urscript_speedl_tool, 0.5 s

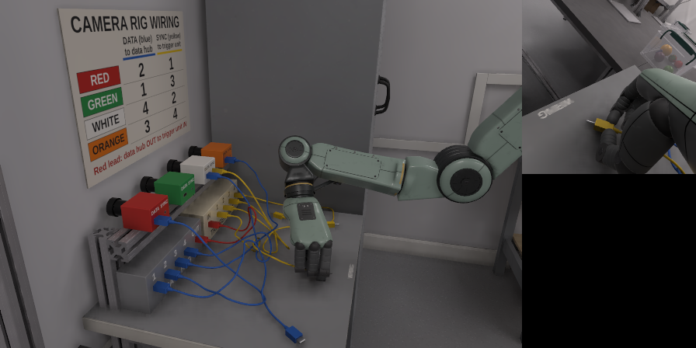R 113 508 729, 3 100 -4, 11 -4 -99, 0, tips 23 42 128, 25 69 130, 8 52 87, -13 49 77. Camera 512, 0 36 93, 100 0 0

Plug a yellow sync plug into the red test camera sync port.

speedl(in_tool([0.000, 0.000, 0.000, 0.00, 0.00, 0.00]), a=5)
rq_move(255)
set_thumb([0.000, 0.003, -0.001])
set_index([0.000, -0.002, 0.000])
set_middle([0.000, 0.000, -0.014])
set_ring([0.000, 0.001, -0.009])
